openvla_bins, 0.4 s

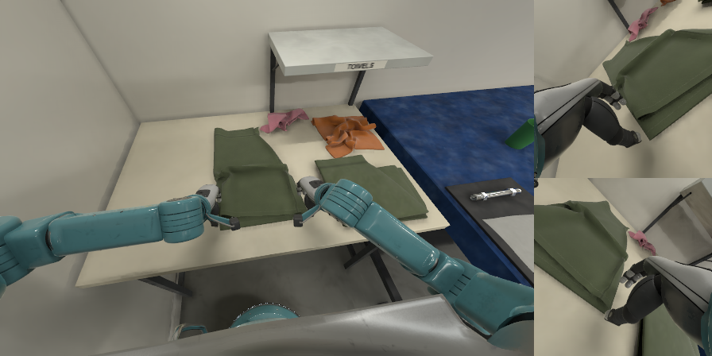R 113 75 567, -1 57 82, -16 -81 56, 61, tips 15 9 124, 21 85 125, 4 85 125. L -146 95 551, -1 57 82, 12 81 -57, 62, tips 15 -8 124, 21 -85 125, 4 -85 125. Base. Head -8 52. Camera 556, 0 -61 -79

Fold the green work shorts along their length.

114 134 130 111 130 127 161 128 128 128 128 128 128 128 128 128 137 128 134 112 129 127 163 128 128 128 128 128 128 128 128 128 128 128 128 128 128
